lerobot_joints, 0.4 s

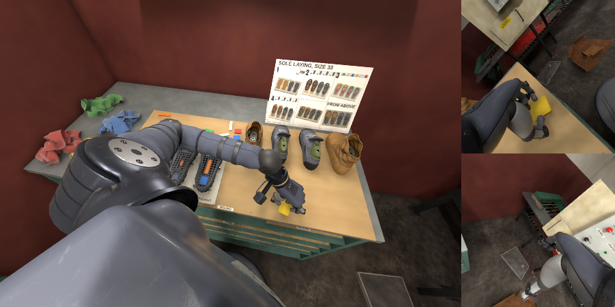R joints 71 91 -46 127 73 -91 57, 422 -421 364, 0 0 -100, 91 -42 0, 96, tips 15 -12 123, 21 106 124, 4 106 125, -13 107 122, -28 104 102. L joints 39 45 -69 118 57 -54 -9, 384 61 45, 0 0 -100, -28 96 0, 20, tips 17 -22 107, 17 -70 108, 6 -44 64, -10 -42 58, -21 -42 52. Torso joints 799. Base. Head 45 53. Camera 102 52 642, 42 42 -80, 70 -71 0
{"right_j1.pos": 71.1, "right_j2.pos": 91.3, "right_j3.pos": -46.3, "right_j4.pos": 126.7, "right_j5.pos": 73.1, "right_j6.pos": -90.6, "right_j7.pos": 57.5, "right_grip.pos": 100, "right_thumb_x.pos": 15.0, "right_thumb_y.pos": -12.0, "right_thumb_z.pos": 123.1, "right_index_x.pos": 21.1, "right_index_y.pos": 105.7, "right_index_z.pos": 124.2, "right_middle_x.pos": 4.0, "right_middle_y.pos": 106.2, "right_middle_z.pos": 125.3, "right_ring_x.pos": -12.5, "right_ring_y.pos": 106.7, "right_ring_z.pos": 121.6, "right_little_x.pos": -28.1, "right_little_y.pos": 104.4, "right_little_z.pos": 102.2, "left_j1.pos": 38.8, "left_j2.pos": 44.5, "left_j3.pos": -69.1, "left_j4.pos": 117.8, "left_j5.pos": 56.7, "left_j6.pos": -53.7, "left_j7.pos": -8.9, "left_grip.pos": 21, "left_thumb_x.pos": 17.1, "left_thumb_y.pos": -21.9, "left_thumb_z.pos": 106.8, "left_index_x.pos": 17.1, "left_index_y.pos": -69.7, "left_index_z.pos": 107.9, "left_middle_x.pos": 6.2, "left_middle_y.pos": -44.5, "left_middle_z.pos": 64.4, "left_ring_x.pos": -10.3, "left_ring_y.pos": -41.8, "left_ring_z.pos": 57.9, "left_little_x.pos": -21.5, "left_little_y.pos": -41.5, "left_little_z.pos": 52.4, "t1.pos": 799.5, "forward.pos": 0.0, "left.pos": 0.0, "turn_left.pos": 0.0, "pan.pos": 44.7, "tilt.pos": 53.4}

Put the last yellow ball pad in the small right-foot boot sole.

{"right_j1.pos": 71.2, "right_j2.pos": 91.3, "right_j3.pos": -46.3, "right_j4.pos": 126.8, "right_j5.pos": 73.1, "right_j6.pos": -90.8, "right_j7.pos": 57.6, "right_grip.pos": 100, "right_thumb_x.pos": 14.9, "right_thumb_y.pos": -11.9, "right_thumb_z.pos": 123.1, "right_index_x.pos": 21.1, "right_index_y.pos": 105.6, "right_index_z.pos": 124.3, "right_middle_x.pos": 3.9, "right_middle_y.pos": 106.2, "right_middle_z.pos": 125.3, "right_ring_x.pos": -12.6, "right_ring_y.pos": 106.7, "right_ring_z.pos": 121.6, "right_little_x.pos": -28.2, "right_little_y.pos": 104.3, "right_little_z.pos": 102.2, "left_j1.pos": 37.9, "left_j2.pos": 46.5, "left_j3.pos": -68.4, "left_j4.pos": 119.0, "left_j5.pos": 56.2, "left_j6.pos": -53.0, "left_j7.pos": -7.7, "left_grip.pos": 5, "left_thumb_x.pos": 16.7, "left_thumb_y.pos": -23.6, "left_thumb_z.pos": 105.5, "left_index_x.pos": 17.9, "left_index_y.pos": -64.4, "left_index_z.pos": 105.9, "left_middle_x.pos": 6.3, "left_middle_y.pos": -44.6, "left_middle_z.pos": 64.4, "left_ring_x.pos": -10.5, "left_ring_y.pos": -42.0, "left_ring_z.pos": 57.6, "left_little_x.pos": -21.2, "left_little_y.pos": -41.1, "left_little_z.pos": 53.1, "t1.pos": 799.5, "forward.pos": 0.0, "left.pos": 0.0, "turn_left.pos": 0.0, "pan.pos": 44.7, "tilt.pos": 53.4}
